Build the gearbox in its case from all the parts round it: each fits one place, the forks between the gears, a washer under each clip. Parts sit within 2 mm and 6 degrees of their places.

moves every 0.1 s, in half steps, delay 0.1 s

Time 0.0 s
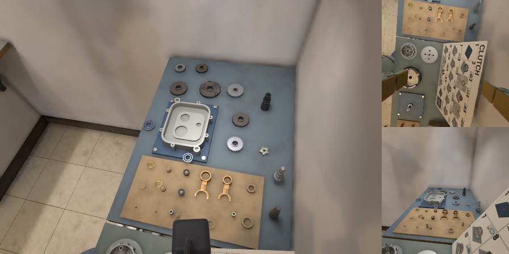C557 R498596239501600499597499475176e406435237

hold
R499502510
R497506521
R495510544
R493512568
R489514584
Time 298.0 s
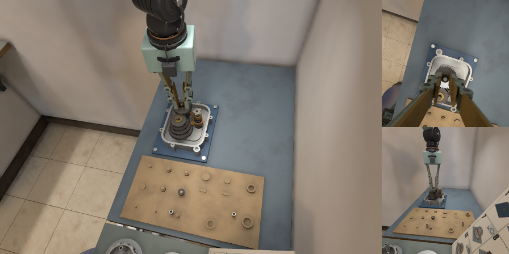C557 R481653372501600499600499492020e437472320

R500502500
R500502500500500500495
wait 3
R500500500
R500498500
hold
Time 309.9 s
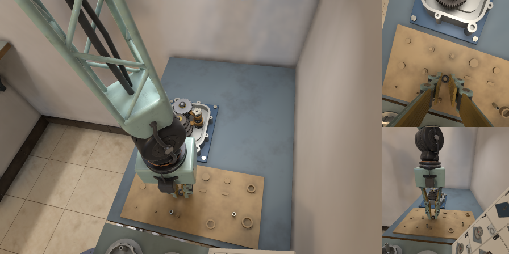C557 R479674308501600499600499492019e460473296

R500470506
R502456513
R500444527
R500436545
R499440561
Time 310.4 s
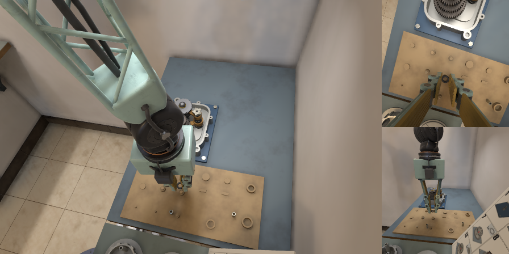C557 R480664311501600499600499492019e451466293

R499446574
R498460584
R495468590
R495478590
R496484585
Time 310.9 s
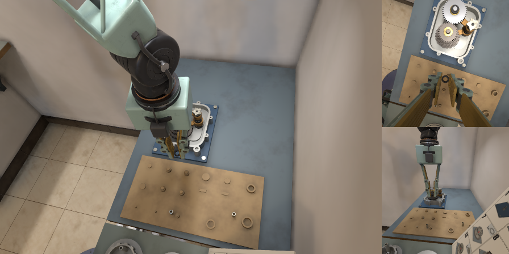C557 R479651331501600498600498492019e438460298

R498494581
R499502577
R498506568
R499506558
R498506541
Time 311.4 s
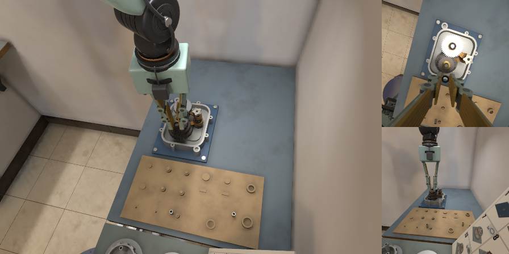C557 R478649352501600498600499492019e435464308

R501508525
R502508513
R500506506
hold
R500500500
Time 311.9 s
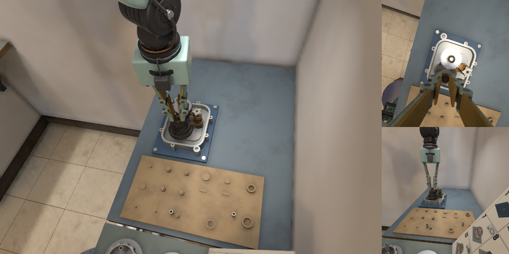C557 R478651359501600499600499492019e435466312

hold
hold
R500502500
hold
R499502499
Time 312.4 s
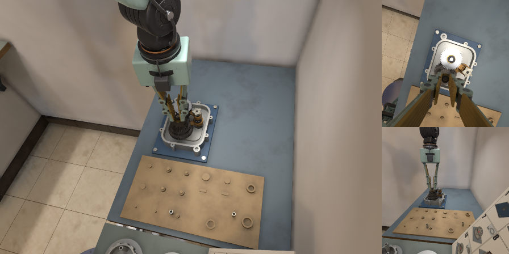C557 R478651359501600499600499492019e435466312

R499502499
R500504500
R500504500
R500504500
hold
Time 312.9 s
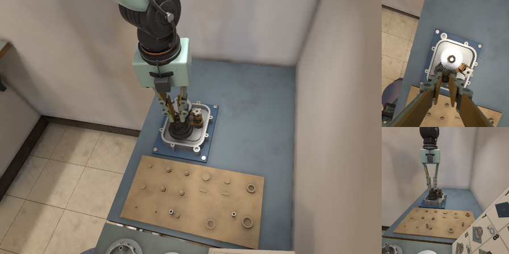C557 R478652359501600499600499492019e436466312

R501502501
R501502499
R501502499
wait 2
R499502501
hold
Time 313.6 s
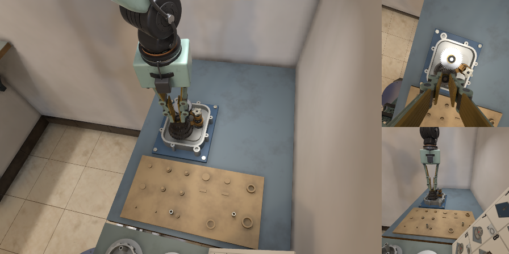C557 R479652359501600499600499492019e436467312

R499504501
R500504500
R500506500
R500506500
R499506501
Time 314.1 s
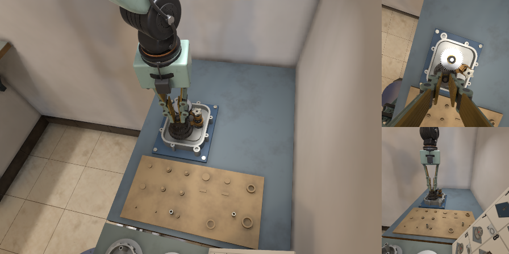C557 R478653359501600499600499492019e436467313

R499508501
hold
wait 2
R500504500
R500502500500500500515
R500502500500500500506
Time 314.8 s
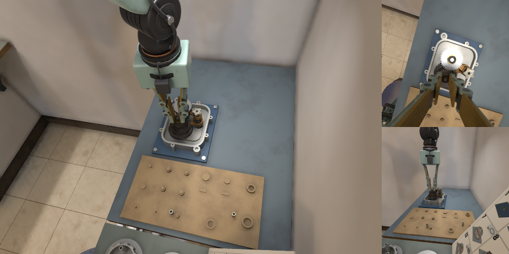C557 R478653359501600499600499492019e436467313

hold
hold
hold
hold
R500498500
R500494500
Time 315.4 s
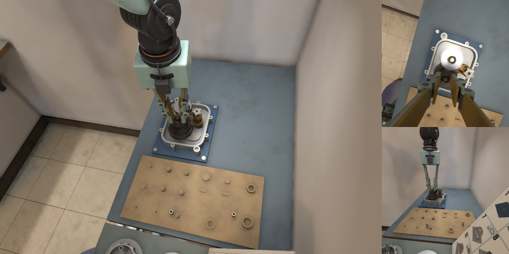C557 R478653359501600499600499492025e436468313

R501492499500500500489
R501494499
hold
hold
hold
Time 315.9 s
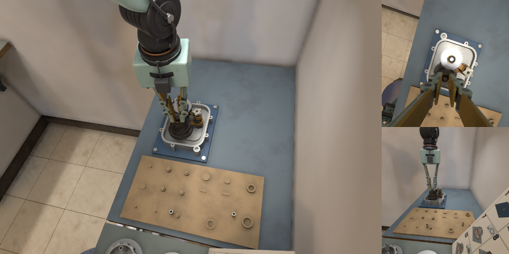C557 R478652359501600499600499492014e436467313

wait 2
R500502500
R501506501
R501508501
R501512501
R501516501
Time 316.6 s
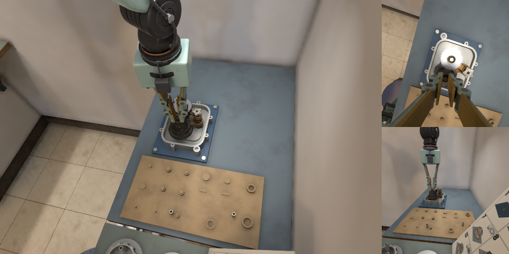C557 R478652359501600499600499492014e436467313

R501520501
R501524501
R500526500
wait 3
R501522501
R501516501
R501510501
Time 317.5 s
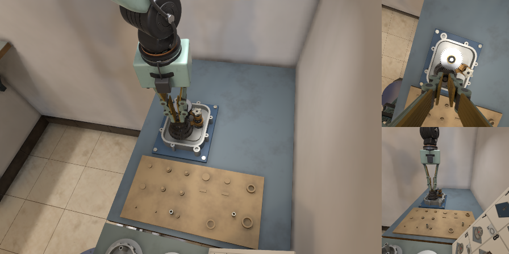C557 R479652359501600499600499492014e436467313

R499504501
R499500501
R499494501
R500490500
R499486499500500500505
R499486499
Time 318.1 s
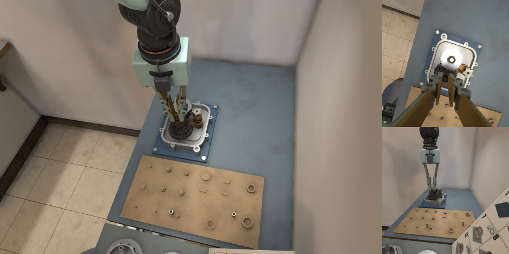C557 R478651359501600499600499492014e435466312

R499490499500500500510
R501492499
R501492499
R500494500
hold
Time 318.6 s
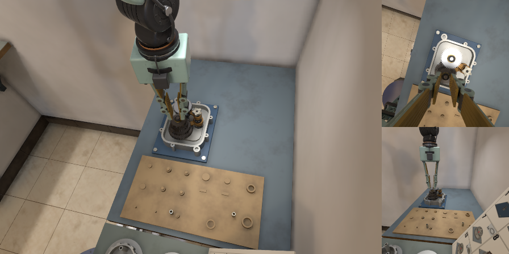C557 R478648359501600499600499492024e434465310

hold
hold
R501500487500496500500
R501500472500490500500
R501500450500480500500
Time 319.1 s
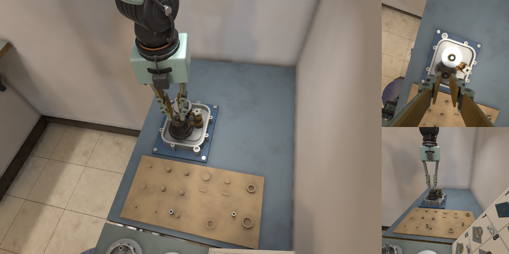C557 R478648357501600499600499495024e434464310

R501500436500472500500
R501498426500468500500
R498496424500466500500
R495502421497466500500
R492510418497466500500
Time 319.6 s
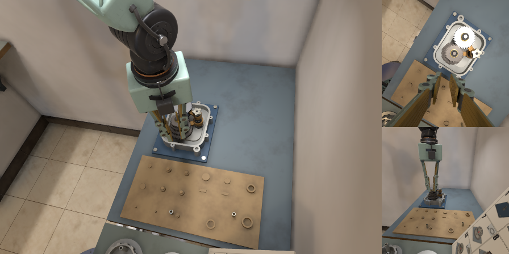C557 R478648339501600501597499522024e435460300

R489514416497466500500
R488516414497466500500
R487520416497466500500
R488524414496466499500
R488524414496466499500
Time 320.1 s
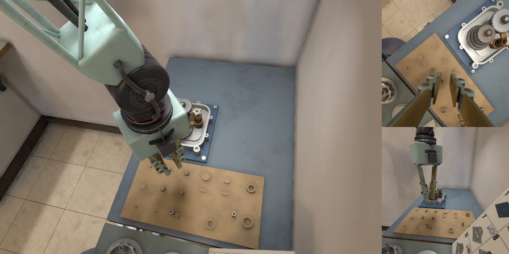C557 R475652317502600501585498552024e439457290

R487522416497468500500
R490528427496472502500
R492536442496476502500
R495544466497482500500
R496546480497486500500
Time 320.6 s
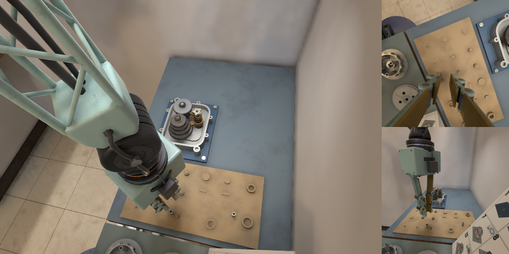C557 R472660298501600501568498573024e448459283

R497542489497490500500
R500536492
R500522494499498499500
R499512499
hold
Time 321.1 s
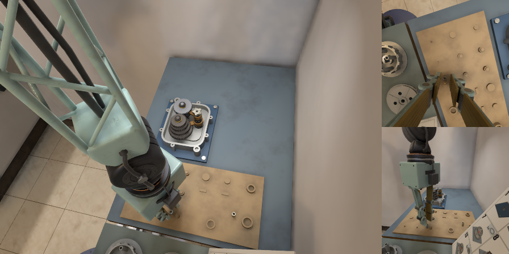C557 R472669296501600500563499577024e457467287

hold
hold
R500504500
R499508499500500500493
R500514497
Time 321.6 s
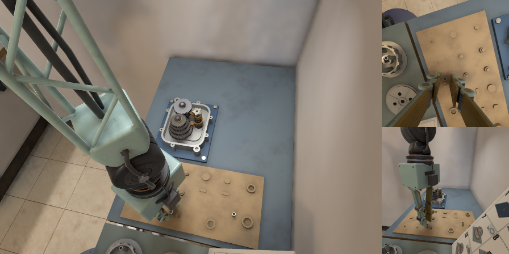C557 R472670296501600500563499577024e458468287

R500516497
R500516497
R499514499
hold
hold
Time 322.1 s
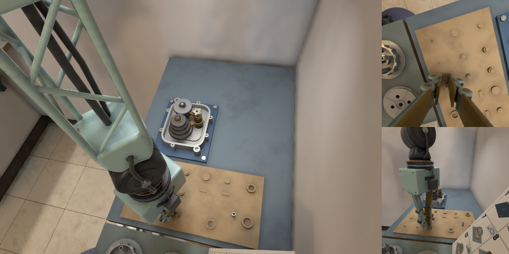C557 R472674295501600500564499577017e461471289

hold
hold
hold
R499502501
R500502503
R500502503
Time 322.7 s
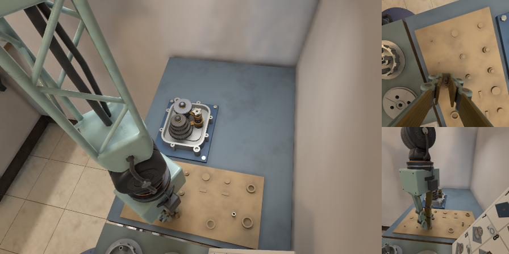C557 R472674295501600500564499577017e462471289

R500500503500500500496
hold
hold
R500500500500500500506
R500500500500500500487
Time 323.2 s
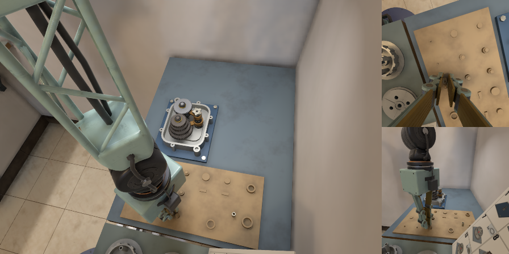C557 R472674296501600500564499577013e462472290

hold
hold
hold
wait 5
R501496501
R500488503
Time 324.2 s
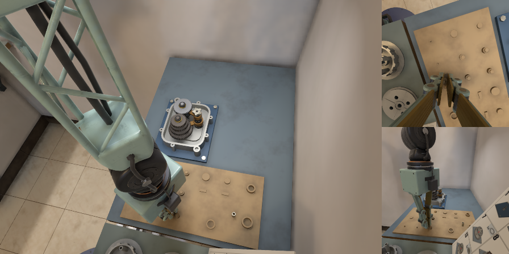C557 R472674296501600500564499577008e462472290

R497478503
R499468510
R503460521
R502450540
R503446556
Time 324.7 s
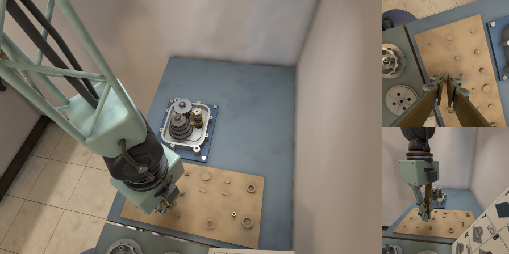C557 R472666299502600500564499577008e455466288

R503442569
R502444579
R501452586
R504460595
R503470602
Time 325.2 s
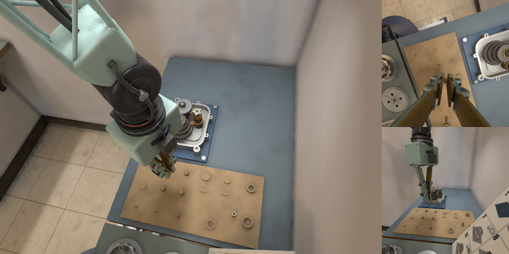C557 R473651320502600499564500577008e438457291

R498474608
R496478609
R496480606
R498490605
R499500606
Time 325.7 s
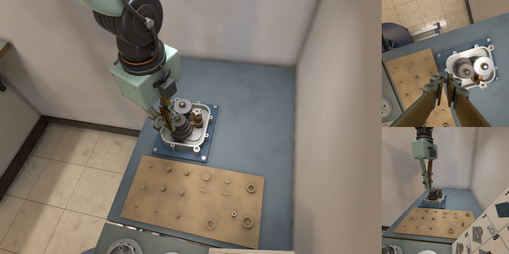C557 R472644348502600498563500577008e430458302

R501502608
R502500606
R500502605
R499510601
R501520589
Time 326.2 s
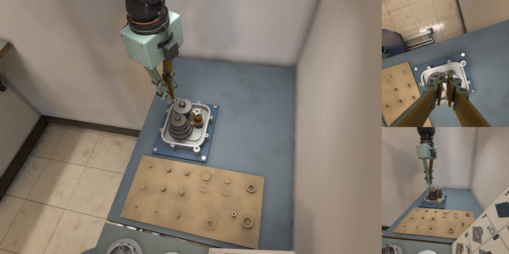C557 R472644376501600498564501577008e428465317

R504528573
R506538553
R505546534
R502552515
R500552503
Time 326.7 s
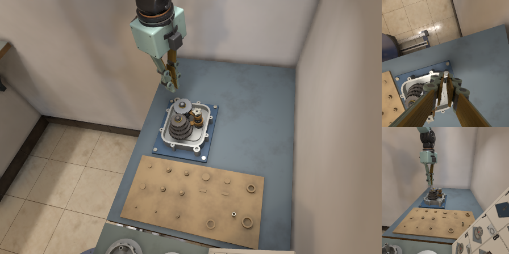C557 R473653391501600499563500577008e431475329

R500546497
R503532497
R503520500
R501512501
hold
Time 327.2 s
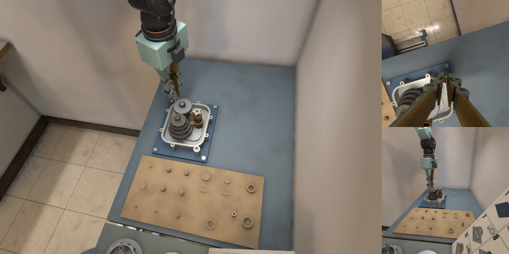C557 R473662391501600500564499577008e434481333

hold
hold
R500502500
R500504503
R500506503
R501508501
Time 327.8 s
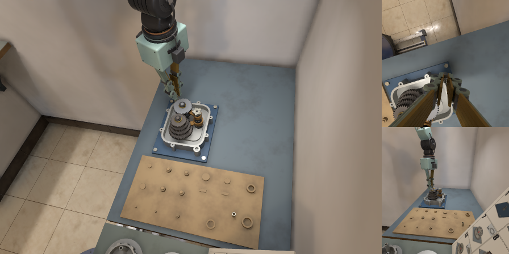C557 R474663391501600500564499577008e434482334

R500506500
hold
hold
R500500500
hold
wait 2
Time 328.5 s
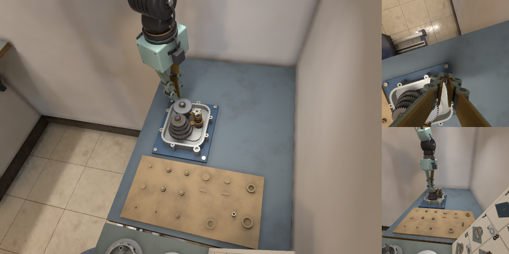C557 R473664391501600500563499577008e435482335

hold
hold
R499500499
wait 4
R501502499
hold
R500502500
R500502500
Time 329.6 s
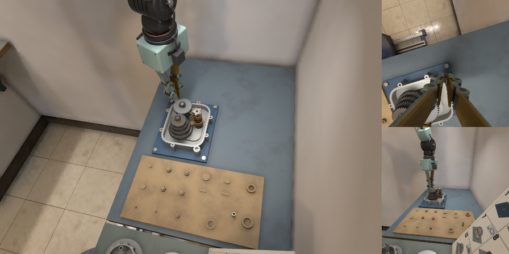C557 R474665391501600500563499577008e435483335

hold
R501502499
hold
R500504500
R500504500
R500506500
hold
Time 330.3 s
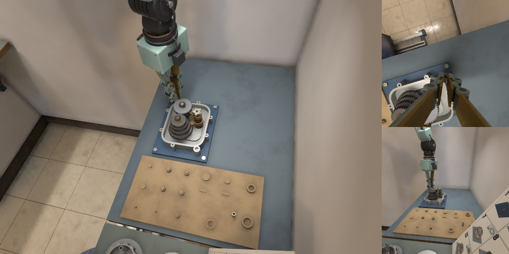C557 R474665391501600500564499577008e435483335

hold
hold
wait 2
R501502499
R501504499
R501508499
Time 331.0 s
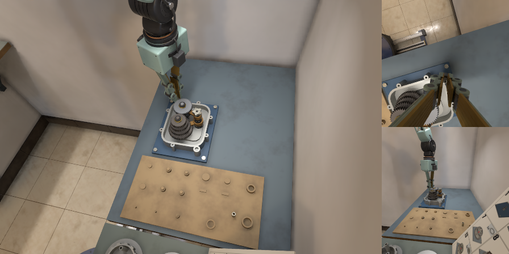C557 R473666391501600500563499577008e435483335

R501508499
R501510499
R500508497
R500510497
R500512497
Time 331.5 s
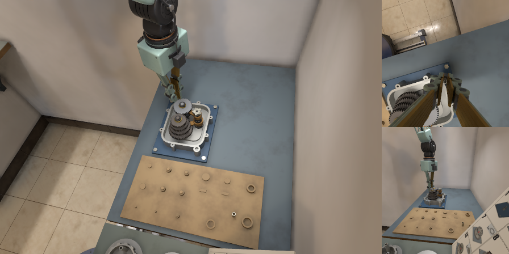C557 R473667391501600501564499577008e436484336

hold
hold
hold
hold
R500510500
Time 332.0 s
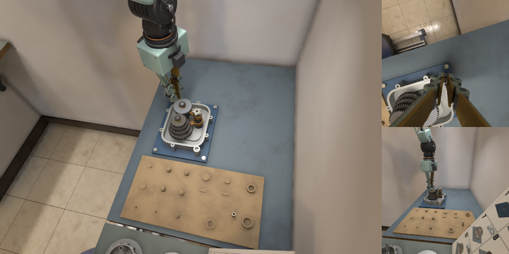C557 R473667391502600500564498577008e436484336

R500508500
R500504500
R500502500500500500514
R501500499500500500503
R501502499500500500515
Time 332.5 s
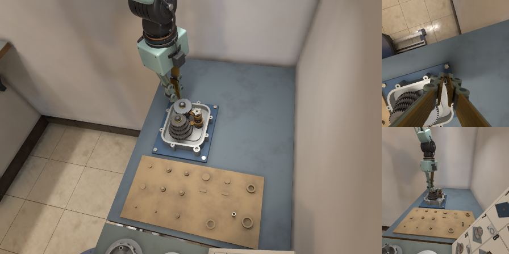C557 R473667391502600500564499577008e435484336

R500500500
hold
hold
R500498500
R500492500
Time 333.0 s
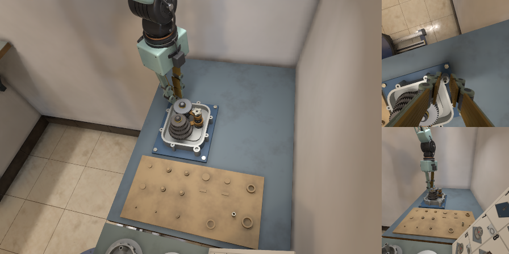C557 R473667391502600500564499577024e435484336

R500484500
R499476499
R499472499
R500476500
R501484501
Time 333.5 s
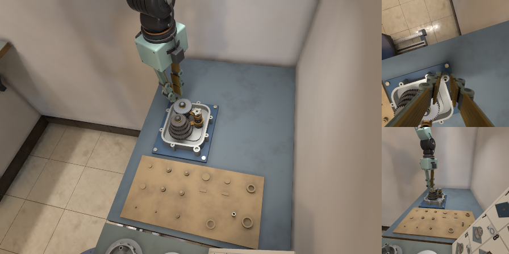C557 R473662391502600500564499577024e434481334

R501492501
hold
hold
hold
R500492497
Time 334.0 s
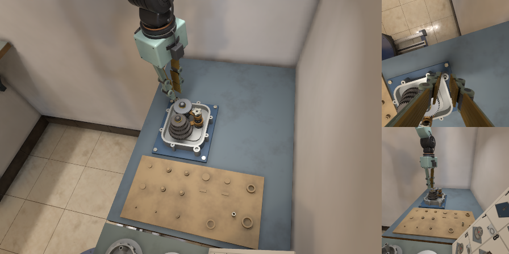C557 R473660391502600500564499577024e433480333

R501480496
R504462493
R508450488500498500500
R517452472500492500500
R526462453499488501500
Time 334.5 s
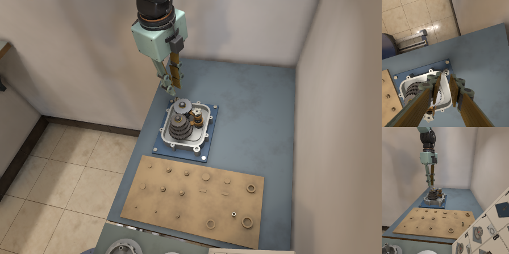C557 R474653389502600500563498578024e431475328

R536478433499486501500
R542490420499484501500
R547496408500484500500
R548498404499486499500
R542498401497486500500
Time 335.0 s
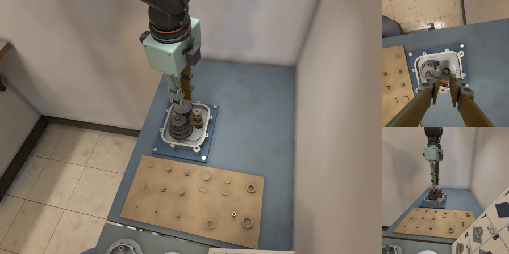C557 R485647368501600502551498586024e436468315

R540500401497486500500
R538504400496486499500
R537504399496486499500
R535508400496486499500
R537510402496488499500
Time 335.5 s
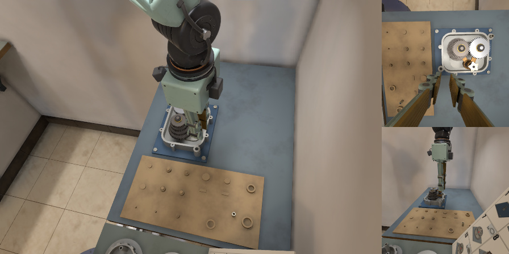C557 R495648342501600502539498592024e444464300

R536514406496490499500
R537518407496492499500
R539524408496492499500
R539528411497492497500
R538530416497492497500
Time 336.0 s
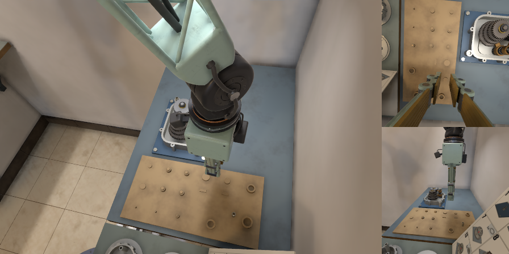C557 R505652316501600502530498595024e453464286

R535530419496494499500
R531532426496496499500
R523534438496496499500
R514538454
R512540468
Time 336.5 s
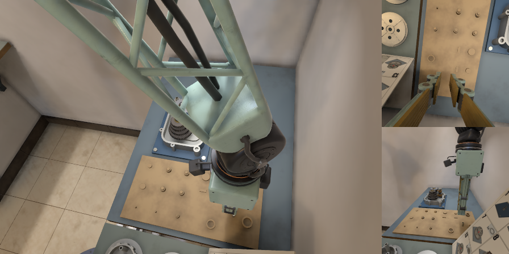C557 R513661297500600502525498597024e465469276

R509538481
R504530490499500499500
R501518496
R501512499
hold
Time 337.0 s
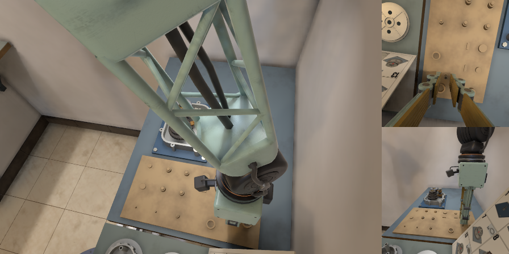C557 R515669293501600501525499597024e472475275

hold
hold
hold
R500506500
R499512501500500500493
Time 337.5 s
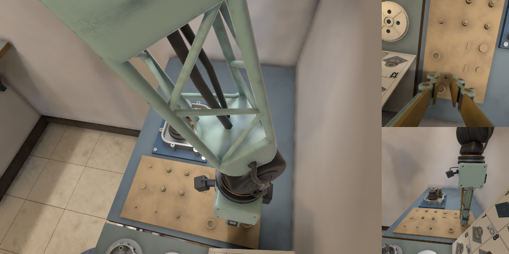C557 R515669293501600501525499597024e472475276

R500516503
R501516501
R500516500500500500504
R500514500500500500515
R500508500
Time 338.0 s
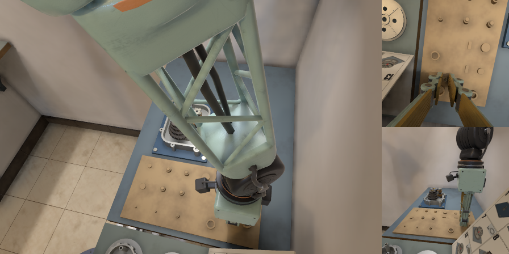C557 R515673293501600501525499597017e475478277

hold
R500500500501500499486
hold
hold
hold
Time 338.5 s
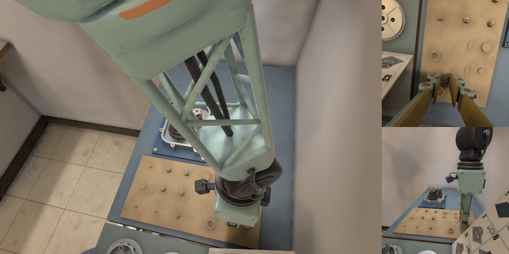C557 R515674293501600501525499597016e476479277

hold
hold
R500500500500500500496
hold
R500500500500500500487
hold
